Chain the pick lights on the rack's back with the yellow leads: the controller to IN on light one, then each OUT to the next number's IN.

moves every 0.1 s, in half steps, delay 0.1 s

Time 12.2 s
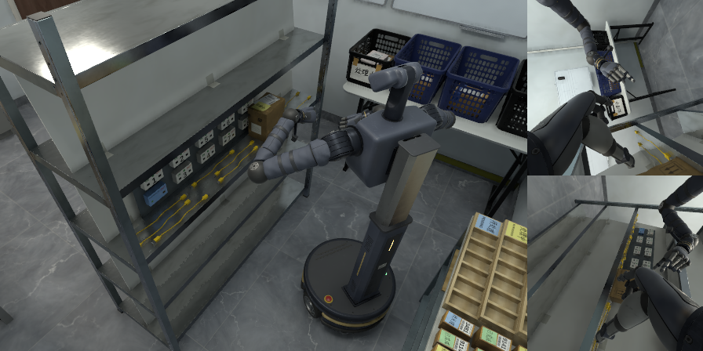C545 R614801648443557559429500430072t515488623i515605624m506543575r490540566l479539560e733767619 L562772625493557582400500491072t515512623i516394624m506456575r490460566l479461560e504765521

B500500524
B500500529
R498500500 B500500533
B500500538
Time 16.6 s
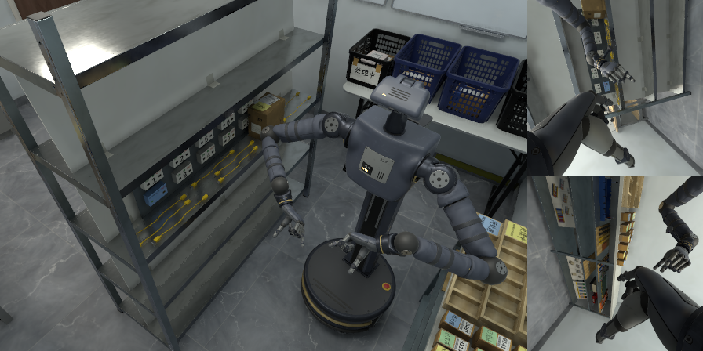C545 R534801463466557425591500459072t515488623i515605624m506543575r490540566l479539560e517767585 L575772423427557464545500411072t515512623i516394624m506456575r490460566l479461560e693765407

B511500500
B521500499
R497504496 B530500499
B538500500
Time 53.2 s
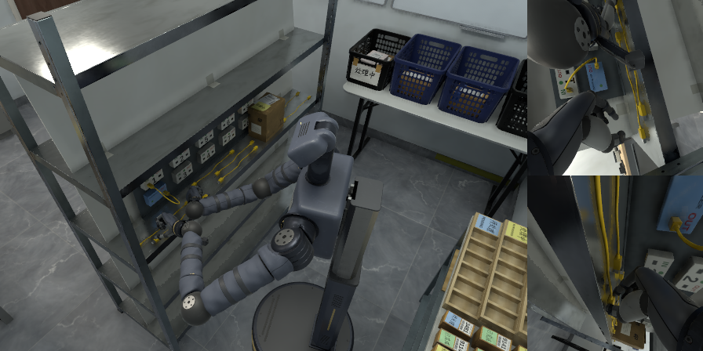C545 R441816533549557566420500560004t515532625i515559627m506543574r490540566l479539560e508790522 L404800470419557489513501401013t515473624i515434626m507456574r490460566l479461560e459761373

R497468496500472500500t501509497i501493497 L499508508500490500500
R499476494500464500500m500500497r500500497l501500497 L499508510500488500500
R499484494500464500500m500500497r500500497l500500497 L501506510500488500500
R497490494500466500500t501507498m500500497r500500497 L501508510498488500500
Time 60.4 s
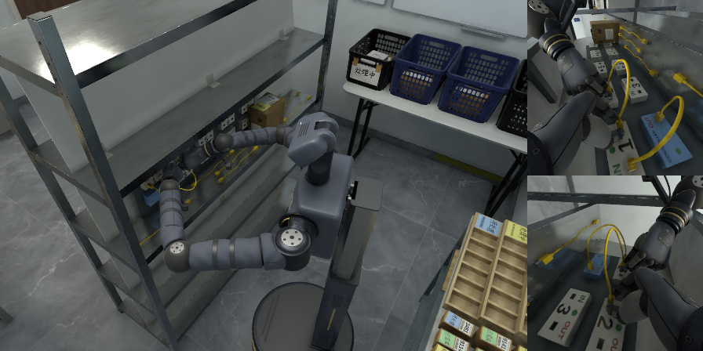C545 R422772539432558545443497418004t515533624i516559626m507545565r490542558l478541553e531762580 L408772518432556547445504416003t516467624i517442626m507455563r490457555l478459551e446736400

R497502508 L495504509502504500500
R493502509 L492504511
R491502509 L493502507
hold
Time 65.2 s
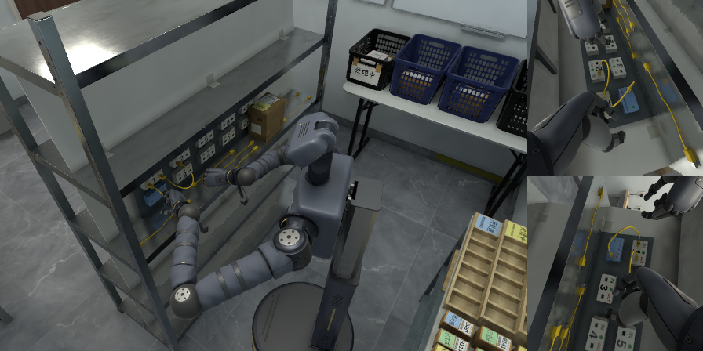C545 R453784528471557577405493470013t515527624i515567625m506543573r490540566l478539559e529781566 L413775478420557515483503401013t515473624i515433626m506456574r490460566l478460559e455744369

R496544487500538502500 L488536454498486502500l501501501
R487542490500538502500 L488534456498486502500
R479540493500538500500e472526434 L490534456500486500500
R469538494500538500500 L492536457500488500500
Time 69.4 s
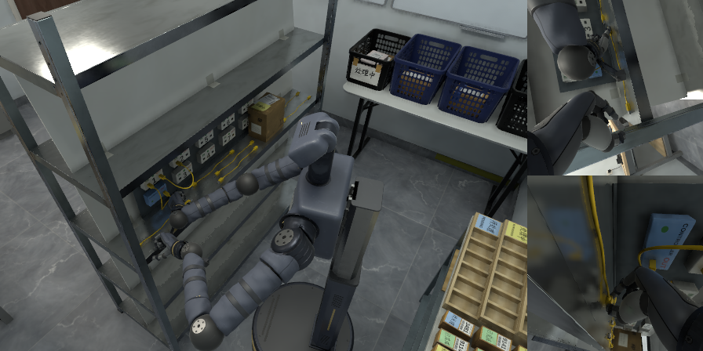C545 R422815524541558571419488557003t515533624i517558626m507544570r490540562l479540556e493772511 L407800446419557489514500401013t515473624i515433626m506456574r490460566l479461560e469755352

R501488506499500496500m500500497r500500497l500501498 L497502504
R500478502501488496500e499496540 L490506511500496500500
R499470496501474494500m500500497r500501497l500501498e502496561 L481508520500490500500
R501474494499468494500e507496566 L478510525500488500500
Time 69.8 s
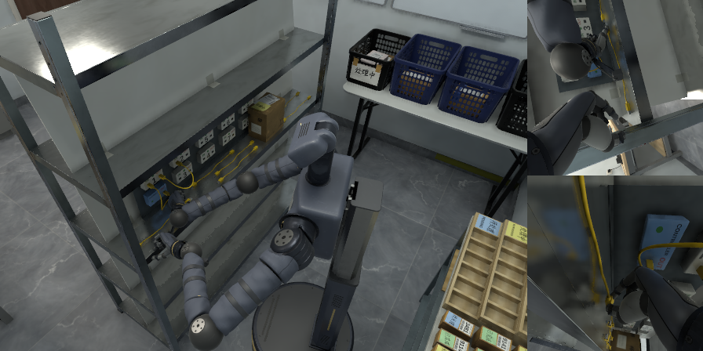C545 R422812524539557572416489554003t515533625i516557626m507544566r490540559l479540553e493772515 L406801447419557488515500401013t515473624i515433626m506456574r490460566l479461560e468755354

R501484492499466494500m500501497l500501498e515506556 L478508525500488500500
R503492490499464494500r499501499 L479510521500488500500
R503496490501466494500 L479510519500490500500
R501498492501466496500 L481510522500490500500
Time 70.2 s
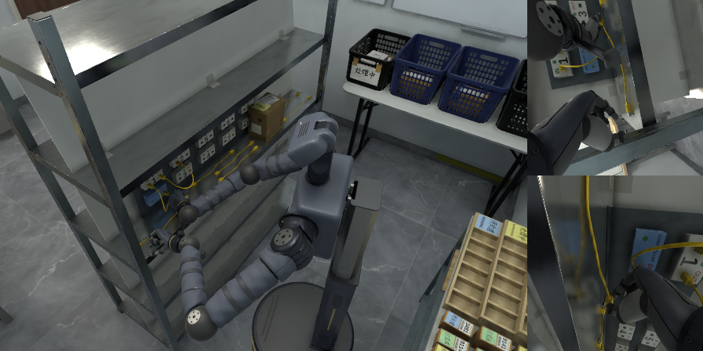C545 R421808522521556580405492530001t515534624i516555625m507545563r490541557l478542551e495773528 L401803452421558481524500403013t515473624i515433626m506456574r490460566l479461560e464760362

R501500492499466496500r500502499 L481508524500490502500
R501500492499466496500 L481508524500488502500
R501498492500466498500 L481508522500488500500
R501500492500466498500 L481508522500490500500
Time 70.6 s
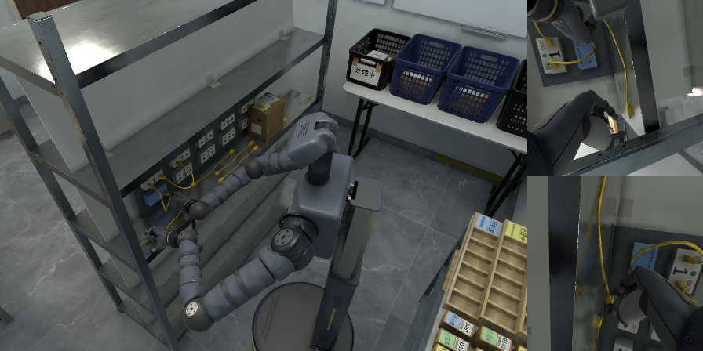C545 R420808520498556583400495501001t515534624i516555625m507545563r490543556l478542551e501774540 L396805457423557473533500406013t515473624i515433626m506456574r490460566l479461560e461764372

R501500492499466496500 L479508523500490500500
R501498492499464496500 L479508523500488500500
R499498494500464498500e518484545 L479508523500488500500
R499498496500466498500 L481508524500490500500
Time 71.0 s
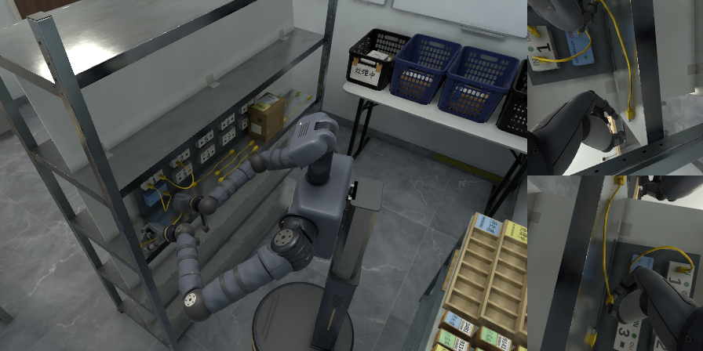C545 R420808518480556580403497478001t515534624i516555625m507545563r490543556l478542551e504774547 L392807461425558467540500408013t515473624i515433626m506456574r490460566l479461560e459766378

R499498496499466496500 L481508524500490502500
R501498494499466496500 L481508522500490502500
R501498494500468498500 L483508522500490500500
R501500496500480498500 L490504515
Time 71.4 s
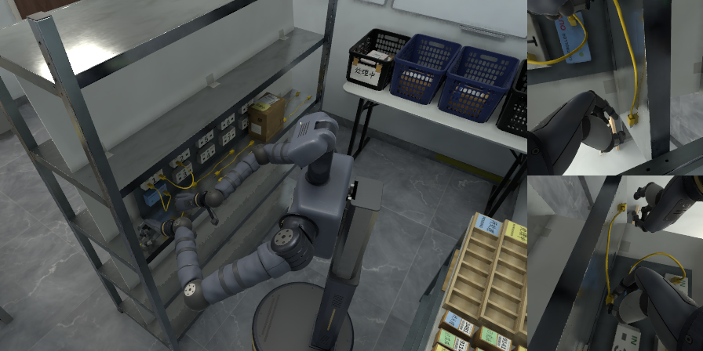C545 R419807517461557573412500453001t515534624i516555625m507545563r490543556l478542551e508770557 L387809466428557461547500412013t515473624i515433626m506456574r490460566l479461560e458768388

hold
hold
hold
hold
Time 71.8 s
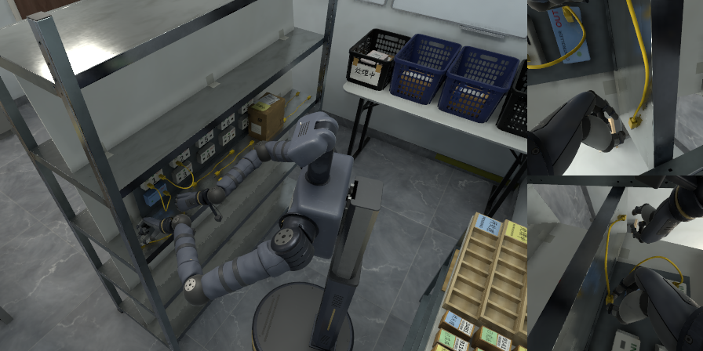C545 R419807516455557569416500445001t515534624i516555625m507545563r490543556l478542551e510769559 L386809468429557460549500413013t515473624i515433626m506456574r490460566l479461560e457769391

L500500500
hold
hold
hold
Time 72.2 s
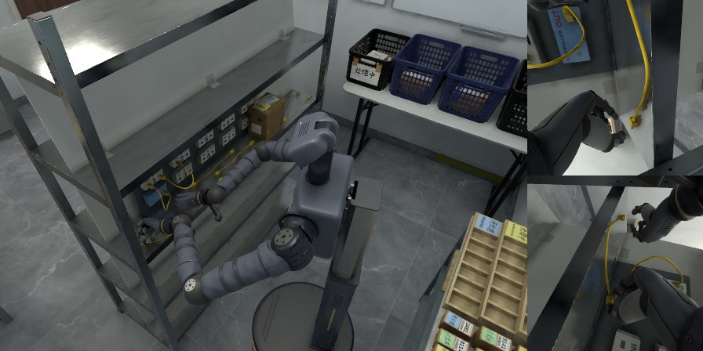C545 R419807516455557569416500445001t515534624i516555625m507545563r490543556l478542551e510769559 L386809468429557460549500413013t515473624i515433626m506456574r490460566l479461560e457769391

hold
hold
hold
hold
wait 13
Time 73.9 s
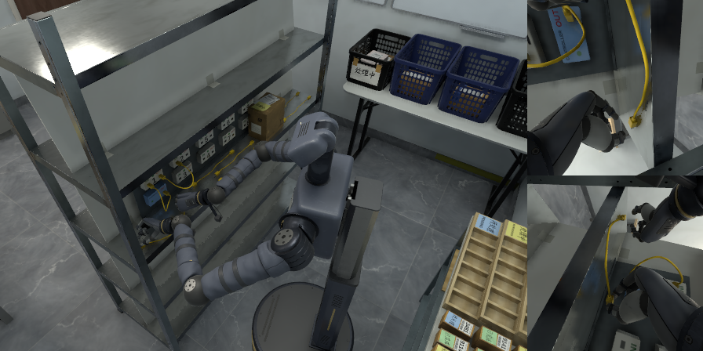C545 R419807516455557569416500445001t515534624i516555625m507545563r490543556l478542551e510769559 L386809468429557460549500413013t515473624i515433626m506456574r490460566l479461560e457769391

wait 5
L502518498500506500500
L504536497500512500500e506506485
L504538497e505508491
L502528500e504508501
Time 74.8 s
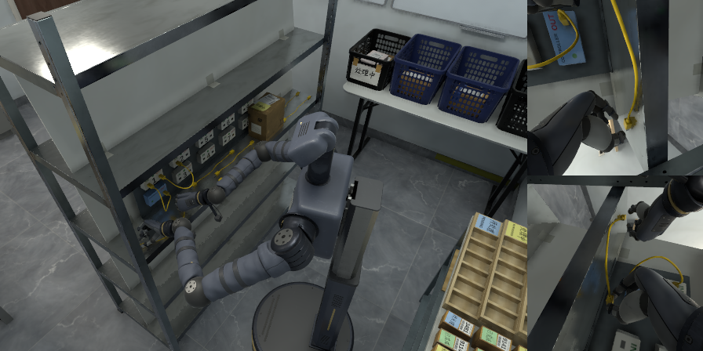C545 R419807516455557569416500445001t515534624i516555625m507545563r490543556l478542551e510769559 L386814467427557463545500411013t515473624i515433626m506456574r490460566l479461560e458770389

L502516502
L500506500500502500500
hold
hold
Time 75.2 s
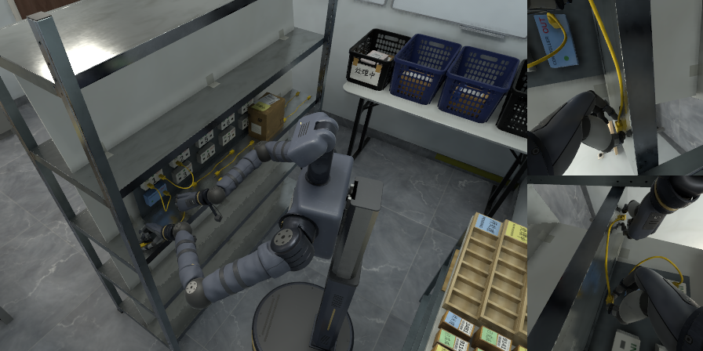C545 R419807516455557569416500445001t515534624i516555625m507545563r490543556l478542551e510769559 L386817468426557464544500410013t515473624i515433626m506456574r490460566l479461560e459770389

L500502500
hold
Lt500495500i500506500
hold
Li501507500
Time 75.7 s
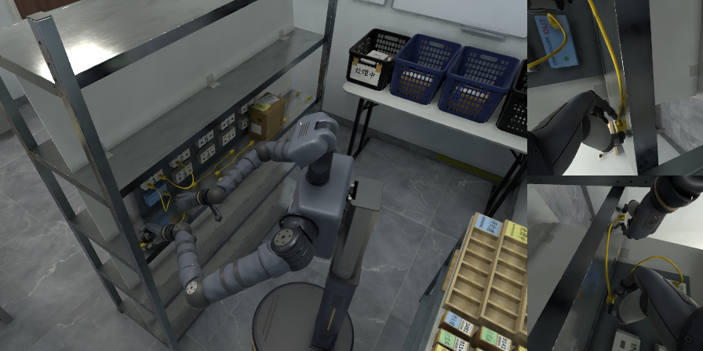C545 R419807516455557569416500445001t515534624i516555625m507545563r490543556l478542551e510769559 L386817468426557464544500410012t515472624i515434626m506456574r490460566l479461560e459770389

Lt500495500i501508499
L500500498i501508499
L500492498t500496500i501508499
L500482498500504500500t501496498i501506498
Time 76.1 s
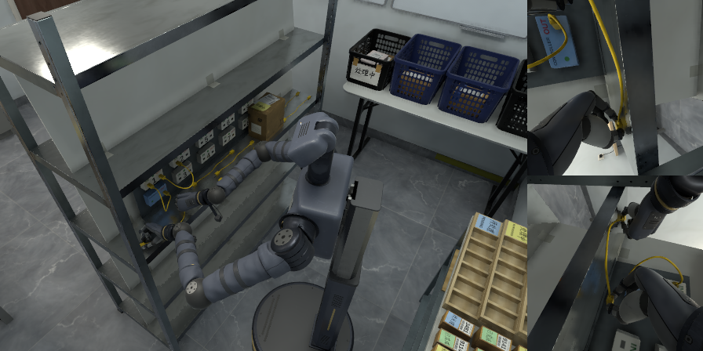C545 R419807516455557569416500445001t515534624i516555625m507545563r490543556l478542551e510769559 L386817468426557464544500410004t515467625i515440626m506456574r490460566l479461560e459770389

L502470498500518500500t502490497i502509497m500500497r500500497l500500498
L506466499500530500500t501492497i501507497
L504464499500536500500t501492498m500500497r500500497l501500497
L504470501500532500500m500500497r500500497l501500497
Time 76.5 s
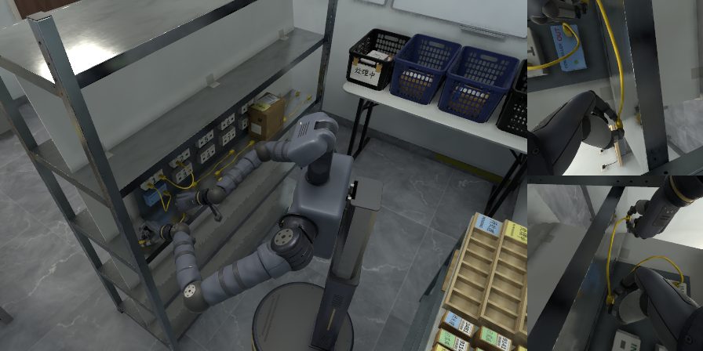C545 R419807516455557569416500445001t515534624i516555625m507545563r490543556l478542551e510769559 L387811468421557476529500404003t515467624i516441626m506456572r490460564l479461558e458765381

L502482500502518500500t501492498i502508498m500500497r500500497
Lt500493498i501506498m500500497r500500497l500500497
Lm500500497r500500497
Lm500500497r499499498l500499498
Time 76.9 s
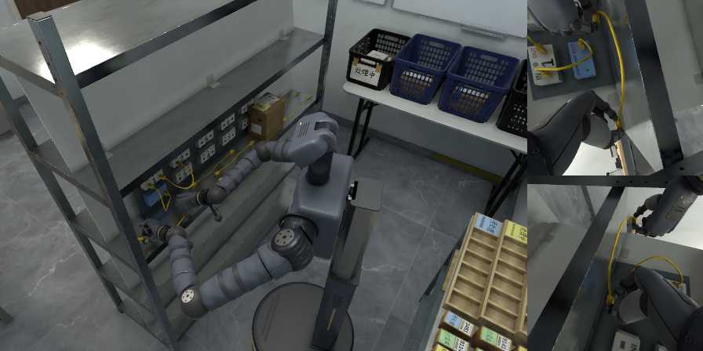C545 R419807516455557569416500445001t515534624i516555625m507545563r490543556l478542551e510769559 L387808468419557486518501402003t515467624i516441626m506456568r491460560l479461555e457762378

Lt501494498i501507498m500500497
hold
Lr500498499l500499499
hold
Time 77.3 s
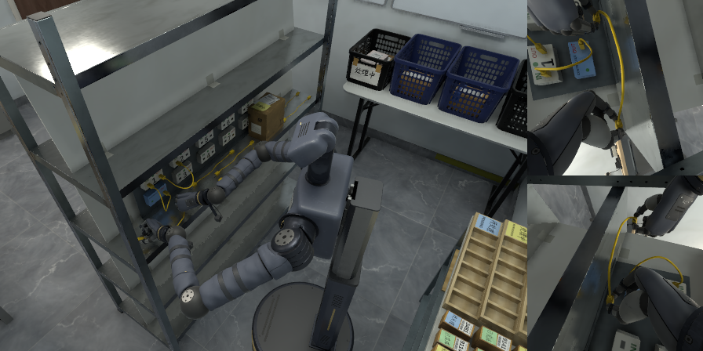C545 R419807516455557569416500445001t515534624i516555625m507545563r490543556l478542551e510769559 L387808468419557486518501402003t515467624i516441626m506456565r490459559l479460553e457762378

hold
hold
hold
hold
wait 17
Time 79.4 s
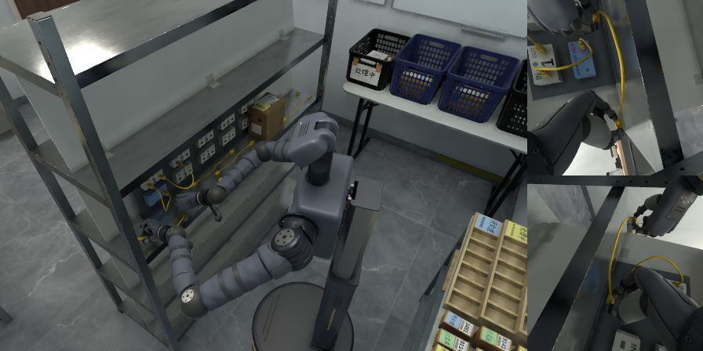C545 R419807516455557569416500445001t515534624i516555625m507545563r490543556l478542551e510769559 L387808468419557486518501402003t515467624i516441626m506456565r490458558l479459552e457762378

hold
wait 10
Rt500514495
hold
hold
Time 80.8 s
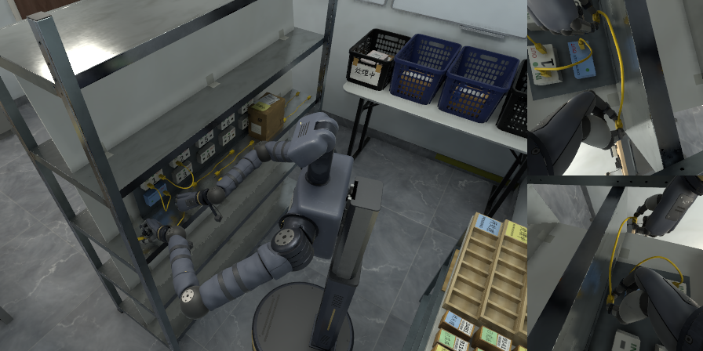C545 R419807516455557569416500445001t514534624i516555625m507545563r490543556l478542551e510769559 L387808468419557486518501402003t515467624i516441626m506456565r490458558l479459552e457762378

hold
Rt503514496
hold
hold
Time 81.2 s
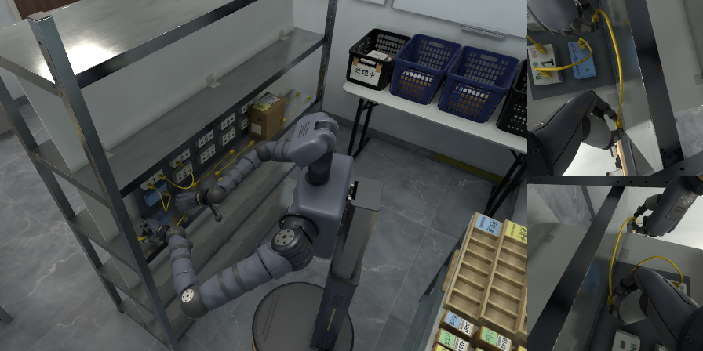C545 R419807516455557569416500445001t512535624i516555625m507545563r490543556l478542551e510769559 L387808468419557486518501402003t515467624i516441626m506456565r490458558l479459552e457762378

hold
hold
Rt504514496
hold
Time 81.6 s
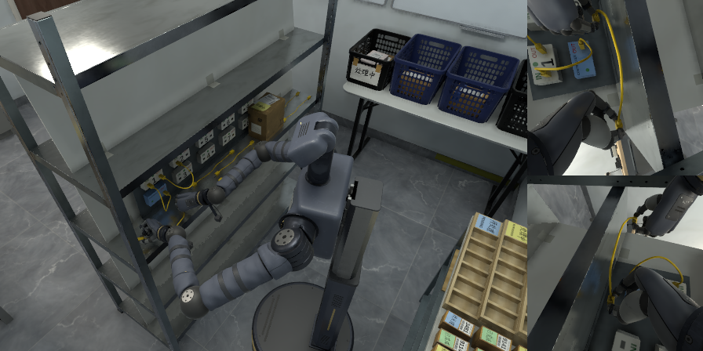C545 R419807516455557569416500445001t513535624i516555625m507545563r490543556l478542551e510769559 L387808468419557486518501402003t515467624i516441626m506456565r490458558l479459552e457762378

hold
hold
hold
Lt502493498i501506498
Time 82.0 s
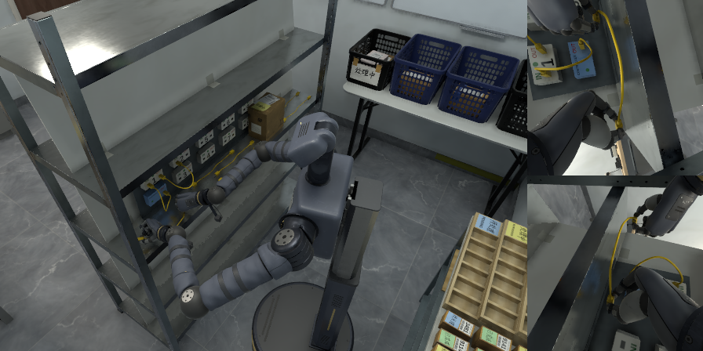C545 R419807516455557569416500445001t515534624i516555625m507545563r490543556l478542551e510769559 L387808468419557486518501402003t515467624i516441626m506456565r490458558l479459552e457762378

hold
hold
hold
hold
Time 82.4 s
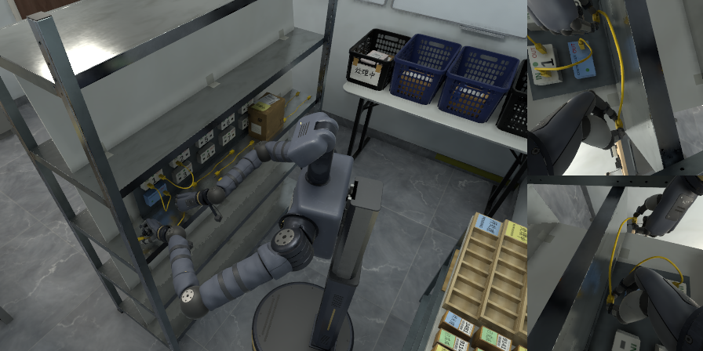C545 R419807516455557569416500445001t515534624i516555625m507545563r490543556l478542551e510769559 L387808468419557486518501402003t516467624i516441626m506456565r490458558l479459552e457762378

hold
hold
hold
R536508503500496500500 L530472516498506500500
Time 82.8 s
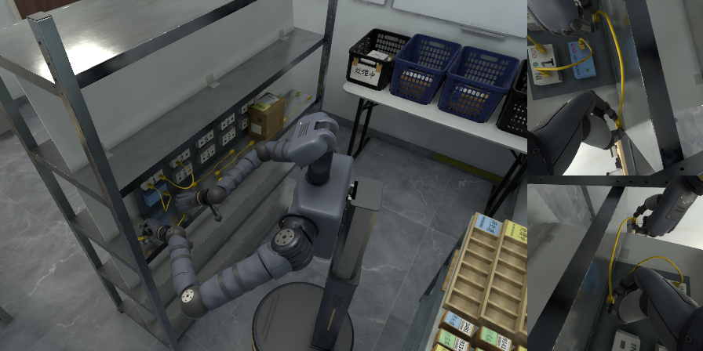C545 R419807516455557569416500445001t515534624i516555625m507545563r490543556l478542551e510769559 L387808468419557486518501402003t516467624i516441626m506456565r490458558l479459552e457762378

R570516507500494502500 L561444530498514500500
R579512514498492502500e553502543 L574432532500516500500t500493498i501507498
R570500519498492502500e549492545 L575432530500516500500t500492498i501509498r500500499l500499500
R558488522500492500500 L569432529500518500500t500490497i501510497m500499499l500499499e489462492
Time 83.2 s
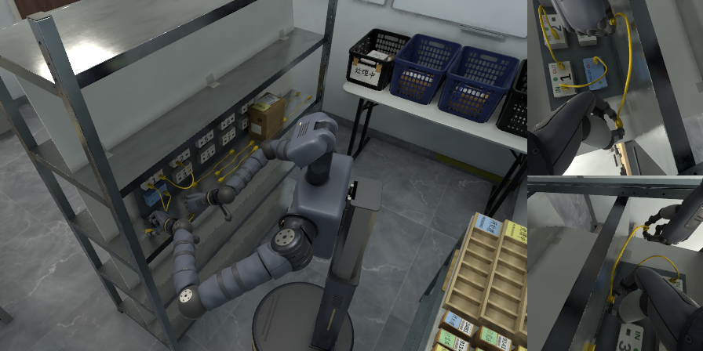C545 R432809518451557566419499441001t515534624i516555625m507545563r490543556l478542551e520770568 L400796474418557493508500400003t516467624i516441626m506456565r490458558l479459552e456757376

R547478526500492500500 L563432528500520498500t501489497i502512496m500499498r500499498
R538462535500490502500 L560430532500522498500t501487496i502513495
R530448544498488502500 L562428536500526500500t501486496i502514495
R519432557498486502500 L556430548500530500500t501490497i501509497
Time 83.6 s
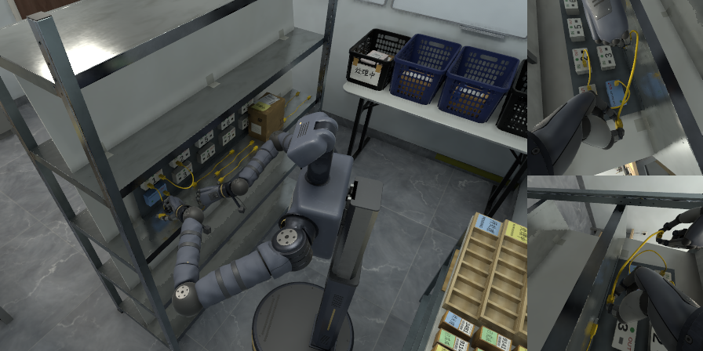C545 R441805524447557563423498436001t515534624i516556625m507545563r490543556l478542551e529766576 L412783481418557505494500400003t516466624i516442626m506455563r490457556l478458551e454750375

R507424566498486502500 L544438560500532500500t501494498i501506498
R495426568498486502500 L530452577500534500500m500500501r500500501
R487430565498484502500 L517466587500534500500
R484438560498486502500 L506482594500532498500t500492498i501508498
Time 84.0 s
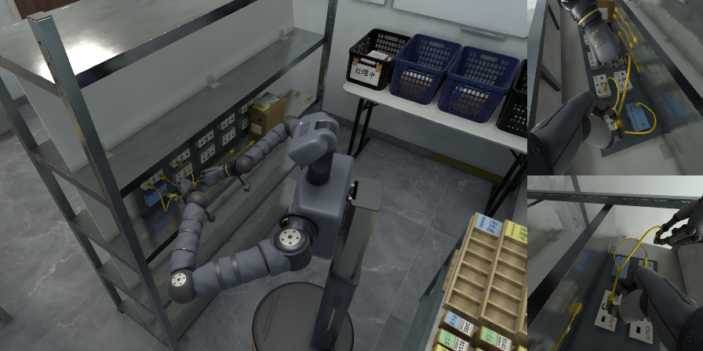C545 R443789537440557556430496429001t515534624i516556625m507545563r490543556l478542551e541752587 L422769495421557524471500404004t516467624i516441626m506455563r490457556l478458551e450741381

R483442552498486502500 L497498596500530498500t500491498i501510497e484466575
R477440539498486502500 L493508598500528500500t500489497i501511496m500500499r499500499e489470583
R472440531500488502500 L490514591500526500500t501488497i502513496e493470580
R468464526e494474503 L481512564502516500500t501487496i502514495e498478560
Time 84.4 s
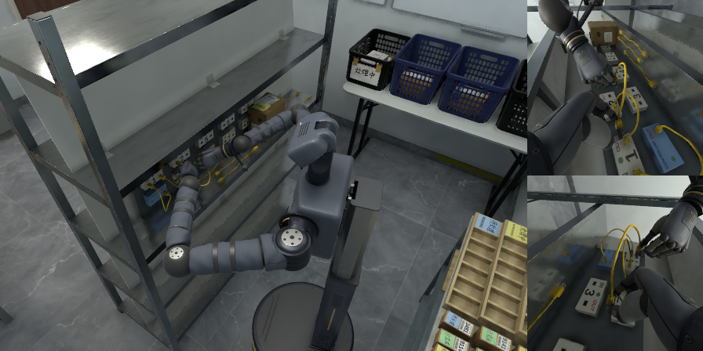C545 R438775548433557548439494421001t515534624i516555625m507545563r490543556l478542551e549740591 L423768517429558541450500414003t515466624i516441626m507455564r490457557l478458551e446734398

R471492522 L473508535t502486495
R480498512 L480504512
R494502501500500500500 L494504501t501491497i502510497l500500499
Lt500495499i501506498
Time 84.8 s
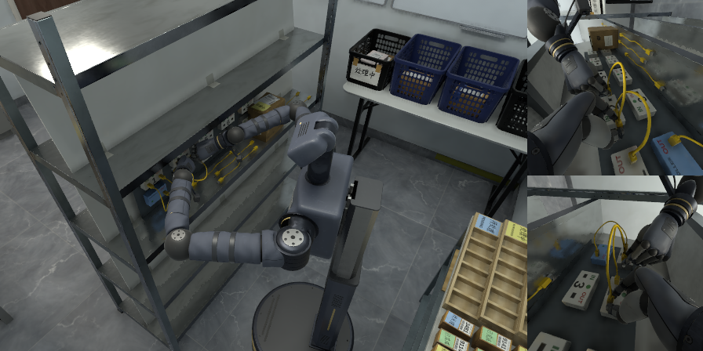C545 R432771553432557546441494420001t515534624i516555625m507545563r490543556l478542551e547737591 L418770527432557546444500417003t516466624i516441626m507455563r489457556l478458551e446731407

R502500500 Lm500500501l500500501
Lr500500501
Rt500514495 Lt501493498
hold
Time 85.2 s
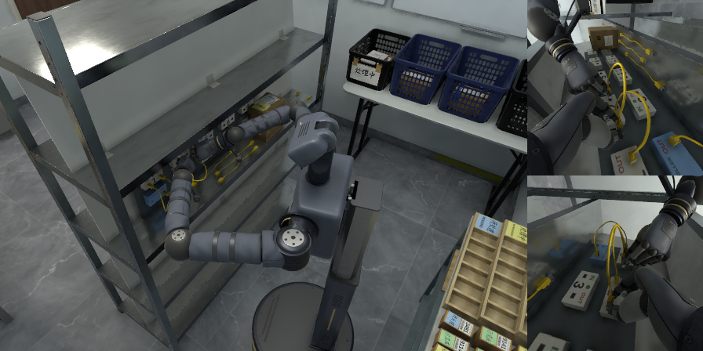C545 R433771553432557546441494420001t515534624i516555625m507545563r490543556l478542551e547737591 L419770527432557546444500417004t515467624i516441626m507455564r489457556l478458552e446731408

hold
hold
hold
Rt504514496
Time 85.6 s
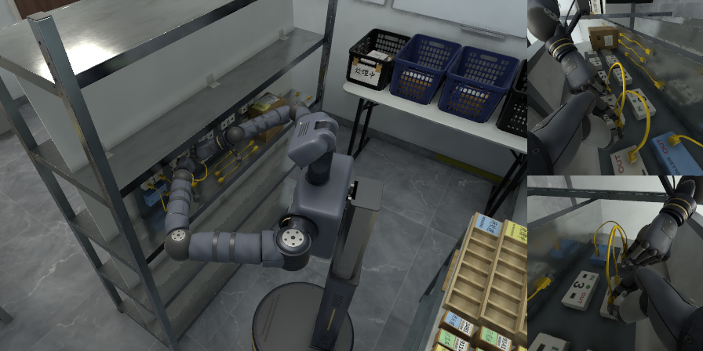C545 R432771553432557546441494420001t513535624i516555625m507545563r490543556l478542551e547737591 L419770527432557546444500417004t515467624i516441626m507455564r489457557l478458552e446731407

Lm500501501r500501501l501501501
hold
hold
hold
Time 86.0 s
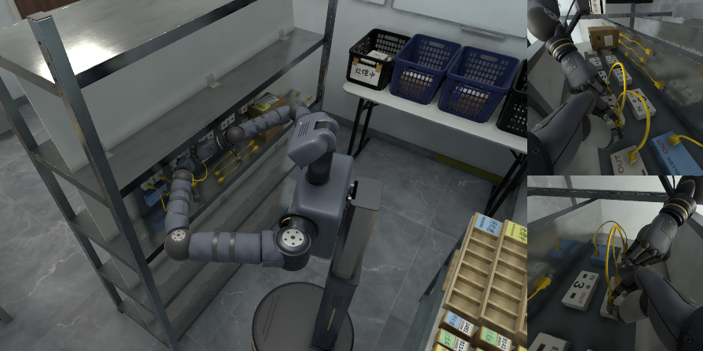C545 R432771553432557546441494420001t514534624i516555625m507545563r490543556l478542551e547737591 L419770527432557546444500417003t515467624i516441626m507456565r490458558l478459553e446731407

hold
hold
hold
hold
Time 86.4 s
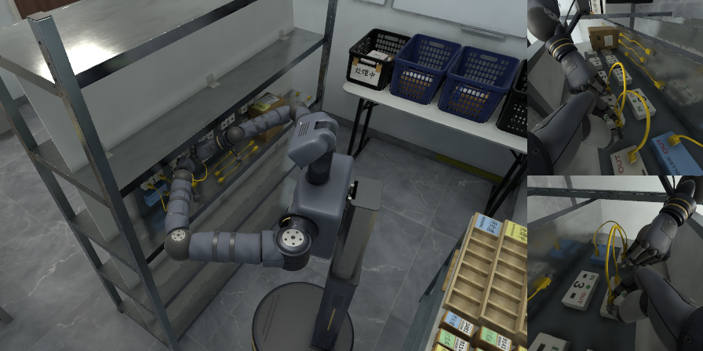C545 R432771553432557546441494420001t514534624i516555625m507545563r490543556l478542551e547737591 L419770527432557546444500417003t515467624i516441626m507456565r490458558l478459553e446731407

hold
hold
hold
hold
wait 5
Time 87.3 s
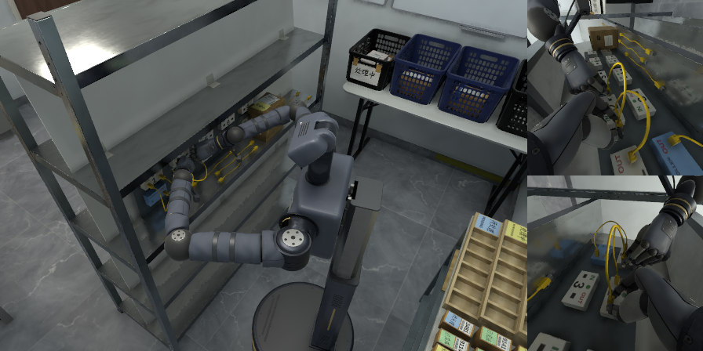C545 R432771553432557546441494420001t515534624i516555625m507545563r490543556l478542551e547737591 L419770527432557546444500417003t515467624i516441626m507456565r490458558l478459553e446731407

hold
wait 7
R496500499497500504500
R492502499497500506500
R490502501499500504500
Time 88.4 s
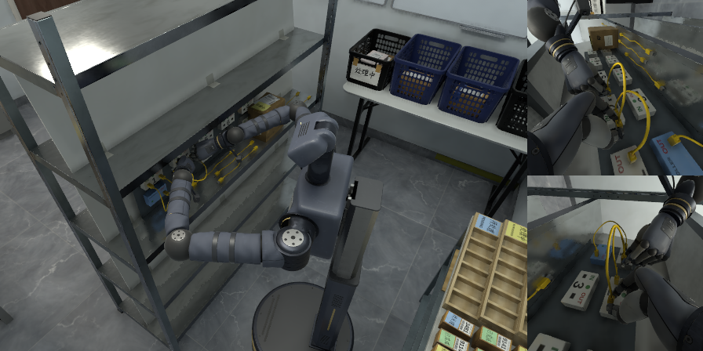C545 R432771553431556545441492420001t515534624i516555625m507545563r490543556l478542551e547738591 L419770527432557546444500417003t515467624i516441626m507456565r490458558l478459553e446731407

R488500502
R492500503
hold
hold
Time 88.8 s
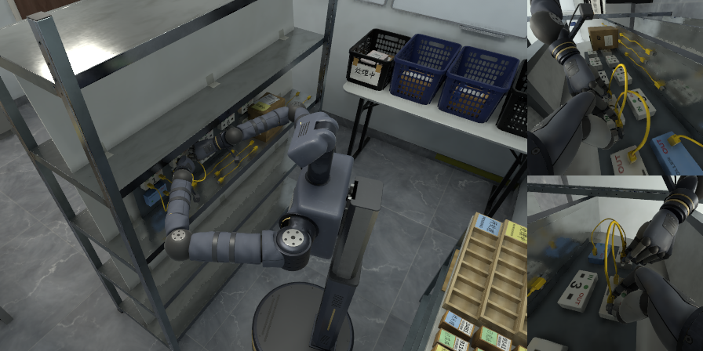C545 R430771553430555545441491420001t516534624i516555625m507545563r490543556l478542551e546738591 L419770527432557546444500417003t515467624i516441626m507456565r490458558l478459553e446731407

hold
hold
hold
hold
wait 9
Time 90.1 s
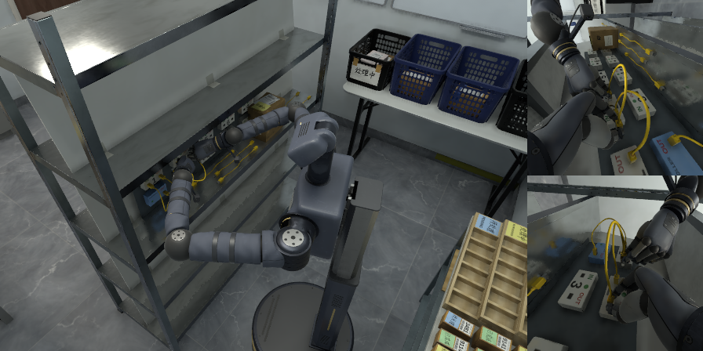C545 R430771553430555545441491420001t515534624i516555625m507545563r490543556l478542551e546738591 L419770527432557546444500417003t515467624i516441626m507456565r490458558l478459553e446731407

hold
hold
Lt500494498
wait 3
Rt500515495
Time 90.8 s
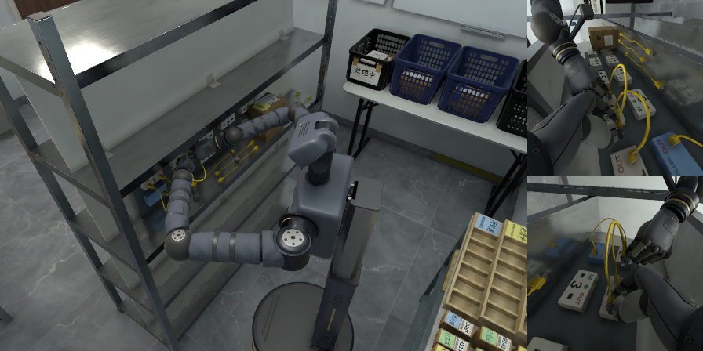C545 R430771553430555545441491420001t515534624i516555625m507545563r490543556l478542551e546738591 L419770527432557546444500417003t515467624i516441626m507456565r490458558l478459553e446731407

hold
hold
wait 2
R497500504t502522492i504477490m500500501r500500501
R493500505t503531486i506469483
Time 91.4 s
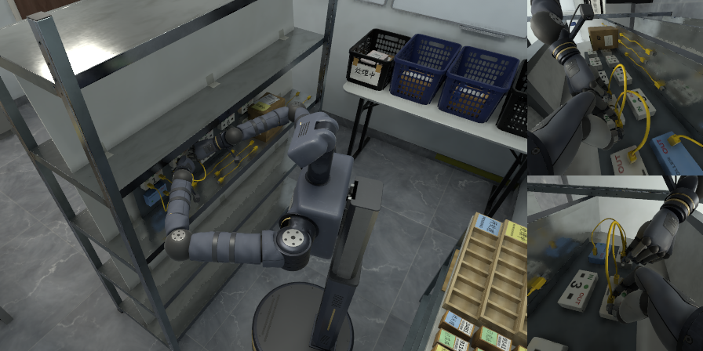C545 R430771553430555545441491420001t515534624i516556626m507545563r490543556l478542551e546738591 L419770527432557546444500417003t515467624i516441626m507456565r490458558l478459553e446731407

R489500511
R484502514t503532485i506468482r500500499
R484502518i506468483m500500499 L498500500
R483502520
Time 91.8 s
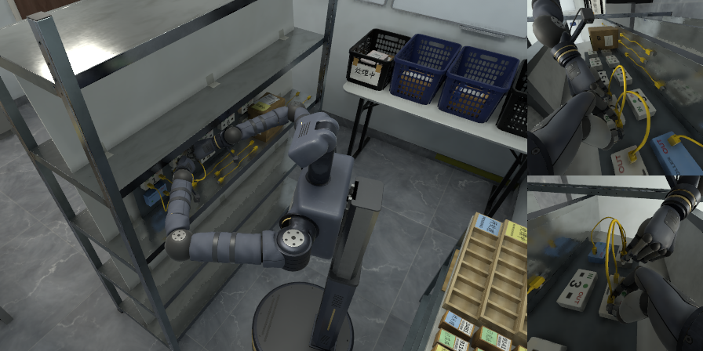C545 R429771554430555545441491420001t515534624i517556626m507545563r490543556l478542551e545738591 L419770527432557546444500417003t515467624i516441626m507456565r490458558l478459553e446731407

R485502518
R487502519
R488502517
R493502509
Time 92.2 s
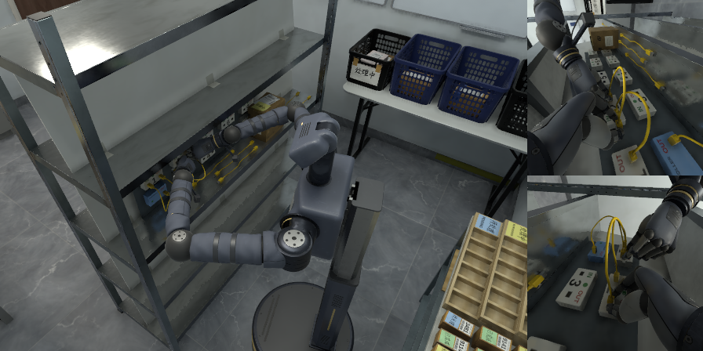C545 R428771555430556544442491419002t515534624i516557626m507545563r490543556l478542551e544738591 L419770526432557546444500417003t515467624i516441626m507456565r490458558l478459553e446731407

R497500504
R500500500
R503500496
R503500496
